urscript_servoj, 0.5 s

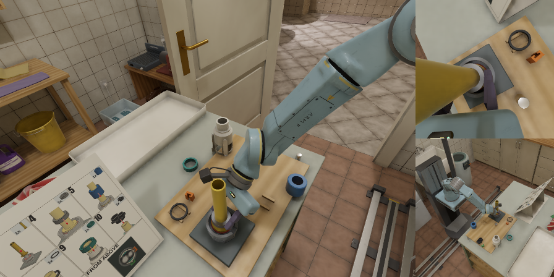R joints 23 48 29 108 45 29 49, 601 94 97, 23 63 -74, 94 -34 1, 47. Torso joints 555. Camera 411 306 603, 50 -54 -68, -79 -61 -9
servoj([0.4089, 0.8450, 0.5018, 1.8801, 0.7895, 0.4983, 0.8568])
rq_move(90)
set_torso([0.555])

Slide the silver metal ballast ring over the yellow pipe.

servoj([0.4121, 0.8640, 0.5064, 1.8783, 0.7993, 0.4839, 0.8436])
rq_move(124)
